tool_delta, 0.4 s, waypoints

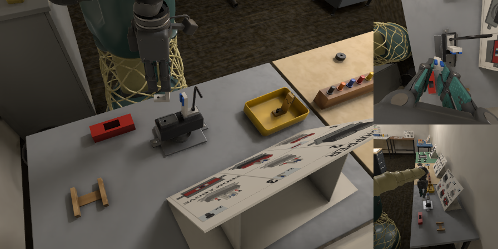R -62 425 429, 0 100 0, 3 0 -100, 19. Camera 601, 0 81 58, 100 0 0

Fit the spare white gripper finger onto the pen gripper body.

R504530505500500473481
